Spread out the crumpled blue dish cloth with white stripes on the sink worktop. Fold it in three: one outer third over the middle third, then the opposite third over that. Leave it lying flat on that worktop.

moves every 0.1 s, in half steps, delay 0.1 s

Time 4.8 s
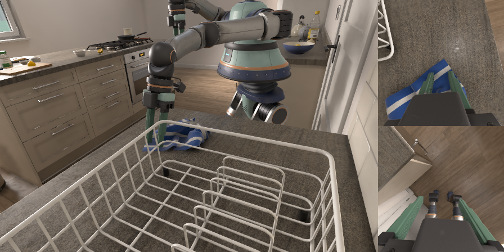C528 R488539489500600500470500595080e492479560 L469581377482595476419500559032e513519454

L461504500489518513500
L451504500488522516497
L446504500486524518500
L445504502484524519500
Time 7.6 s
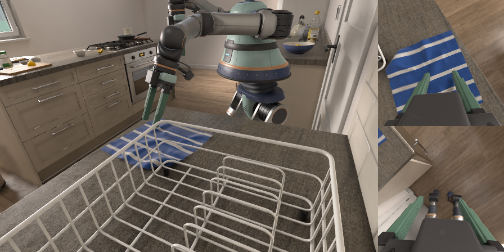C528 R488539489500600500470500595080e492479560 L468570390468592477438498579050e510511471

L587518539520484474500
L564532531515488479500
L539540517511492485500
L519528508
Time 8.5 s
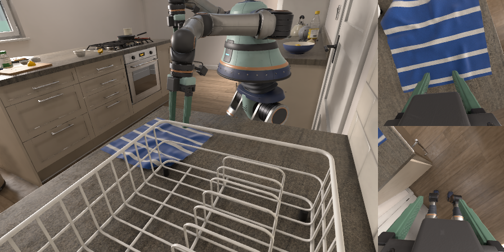C528 R488539489500600500470500595080e492479560 L485577398487598488430500571050e510512475

L500504500
L500516500
L500524500
L499522498
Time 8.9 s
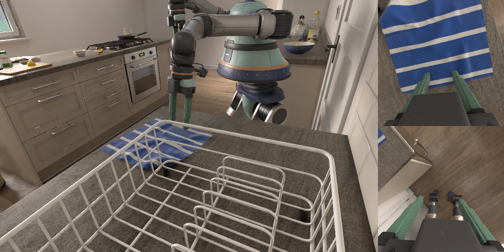C528 R488539489500600500470500595080e492479560 L485579398488598488430500571050e510513475

L500516500
L500510500
hold
hold
L501506504
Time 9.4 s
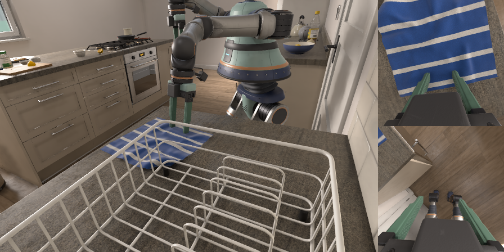C528 R488539489500600500470500595080e492479560 L485581398487598488430500571050e510514474

L506506515500496500500
L512506532500492500500
L518506547501488498500
L516506547501490498500e511406526
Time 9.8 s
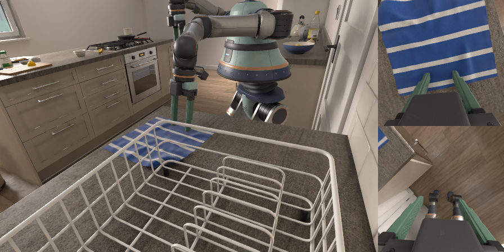C528 R488539489500600500470500595080e492479560 L487581402487598487427500568050e510514478

L509506529
hold
hold
hold
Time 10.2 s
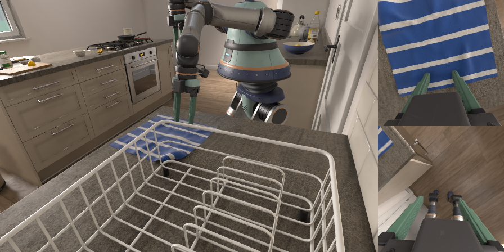C528 R488539489500600500470500595080e492479560 L489581407488598486425500566050e511502482

hold
L502506506505500497500
L503506512514498490500
L503506518521498484500
L505504526525498483500
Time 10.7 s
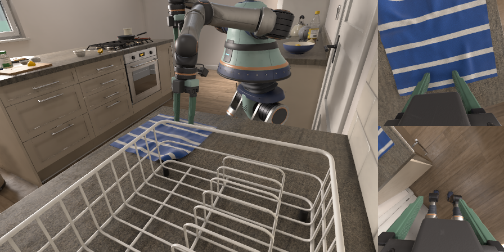C528 R488539489500600500470500595080e492479560 L489581408491599491424499565050e511502480

L507504535527496483500
L509502541527494483500
L510502547527494485500
L510502547525494485500
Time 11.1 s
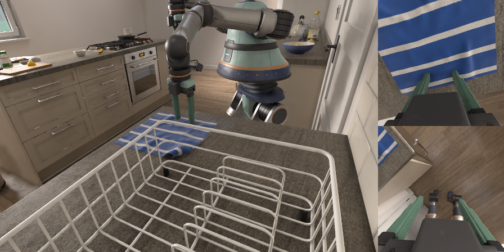C528 R488539489500600500470500595080e492479560 L490581413503600506423498564050e511503474

L510504545521494486500
L508504539518494489500
L505504528513496495500
L504504515508498498500
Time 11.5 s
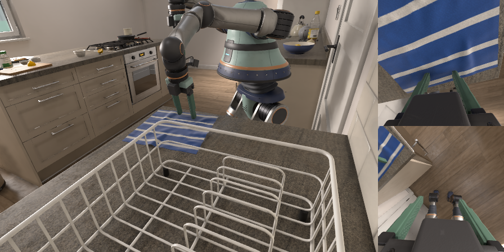C528 R488539489500600500470500595080e492479560 L492581423513597522420497559050e511504473

hold
hold
hold
L502480493499500502500
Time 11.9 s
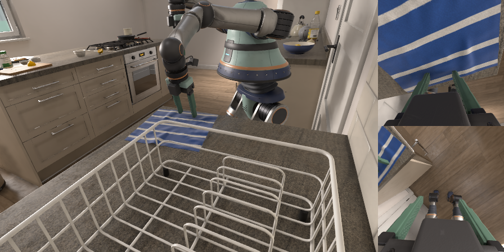C528 R488539489500600500470500595080e492479560 L493581425514596525419497559050e511504473

L505456480495502505500
L510456460485502512500
L514474443475504517500
L514488436472504518500
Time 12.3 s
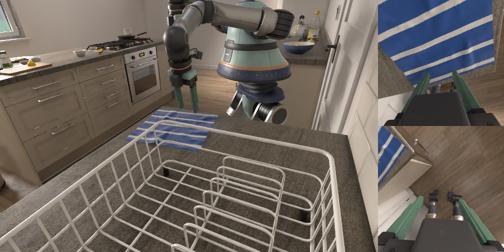C528 R488539489500600500470500595080e492479560 L494574419508598517420496560050e512500474

L513496437470504518500
L511504437470504518500
L511508439473504517500e502494499
L512518451480504511500
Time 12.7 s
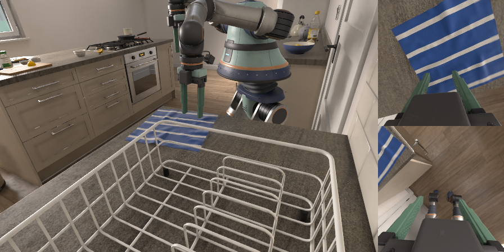C528 R488539489500600500470500595080e492479560 L497573405495600496423499563050e512498476

L511524462486502508500
L505518480491500504500
hold
L500500500
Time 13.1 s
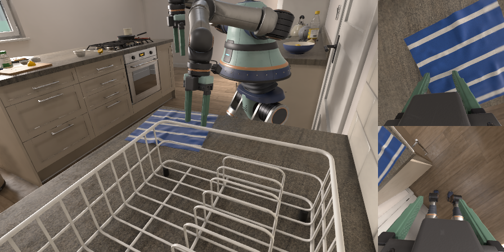C528 R488539489500600500470500595080e492479560 L498577398489599487423500564050e512499475

hold
L500502500
L500512500
L501520502
L500522500
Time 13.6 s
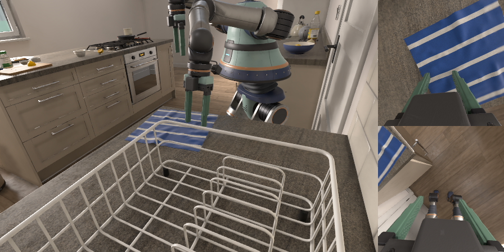C528 R488539489500600500470500595080e492479560 L498577398489598486423500564050e512500475

L500518500
L500512500
L500508500
hold
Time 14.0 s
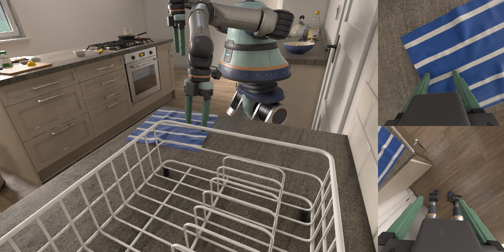C528 R488539489500600500470500595080e492479560 L498581398489598486423500564050e511501474

hold
L507508496
L521506486500502500500
L541504473500504500500
L554504463502504499500
